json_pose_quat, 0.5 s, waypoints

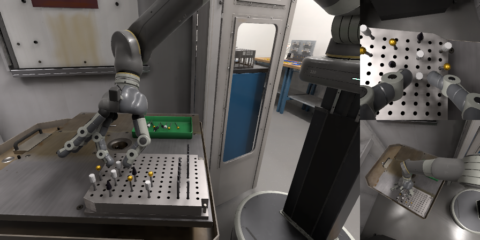R 793 -42 88, 27 43 -86, 90 -43 8, 20, tips 0 -23 176, 30 118 163, 0 20 178, -30 124 157. Base. Camera 806 362 359, -36 -84 -41, -92 40 0
{"arm": {"position": [0.793, -0.042, 0.088], "rotation": [0.108, -0.810, -0.525, -0.239], "gripper": 0.020, "thumb": [0.000, -0.023, 0.176], "index": [0.030, 0.118, 0.163], "middle": [0.000, 0.020, 0.178], "ring": [-0.030, 0.124, 0.157]}, "base": [0.000, 0.000, 0.000]}

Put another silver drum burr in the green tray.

{"arm": {"position": [0.794, -0.040, 0.081], "rotation": [0.107, -0.810, -0.524, -0.240], "gripper": 0.000, "thumb": [0.000, -0.015, 0.176], "index": [0.030, 0.125, 0.157], "middle": [0.000, 0.012, 0.178]}}
